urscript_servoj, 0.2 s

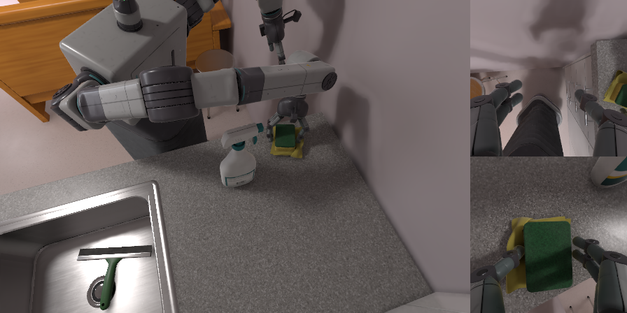R joints 132 -5 -125 63 -64 88 34, 609 26 943, 10 -36 -93, -93 -36 4, 75, tips 0 -46 146, 12 45 147, -12 45 147. L joints 140 58 -101 117 -80 103 4, 471 245 1062, 21 19 -96, 62 -79 -2, 82, tips 0 50 146, 12 -49 147, -12 -49 147. Torso joints 161. Camera 664 -423 1602, -23 41 -88, 88 47 -1
servoj([2.3119, -0.0918, -2.1836, 1.0968, -1.1084, 1.5416, 0.5900]) # right
rq_move(104) # right
set_thumb([0.000, -0.046, 0.146]) # right
set_index([0.012, 0.045, 0.147]) # right
set_middle([-0.012, 0.045, 0.147]) # right
servoj([2.4472, 1.0157, -1.7564, 2.0374, -1.4037, 1.7931, 0.0662]) # left
rq_move(89) # left
set_thumb([0.000, 0.050, 0.146]) # left
set_index([0.012, -0.049, 0.147]) # left
set_middle([-0.012, -0.049, 0.147]) # left
set_torso([0.161])

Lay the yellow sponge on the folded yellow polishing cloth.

servoj([2.3149, -0.0892, -2.1818, 1.1048, -1.1084, 1.5410, 0.5945]) # right
rq_move(105) # right
set_middle([-0.012, 0.046, 0.147]) # right
set_thumb([0.000, 0.051, 0.146]) # left
